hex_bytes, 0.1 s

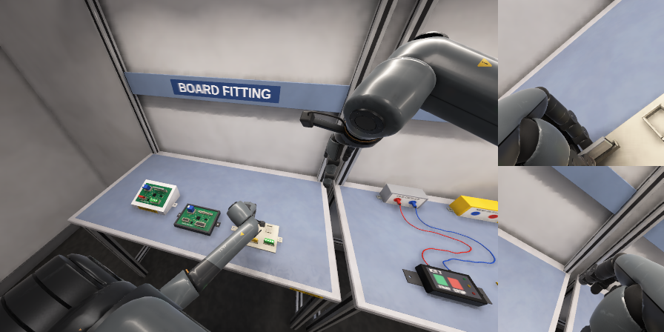R 204 266 322, 0 100 0, 43 0 90, 96, tips 17 -13 122, 29 106 123, 6 107 125, -18 107 121. L 8 704 454, 0 100 1, -26 1 -97, 2, tips 17 -36 123, 24 -55 125, 6 -55 124, -13 -40 66. Base. Camera 746, 0 63 77, 100 0 0

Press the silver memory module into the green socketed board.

8008008008008008000008008008008008008008008008008008008008017FE7AB800800800FFF80E7A67B98008397DB8008347DA800800800800800800
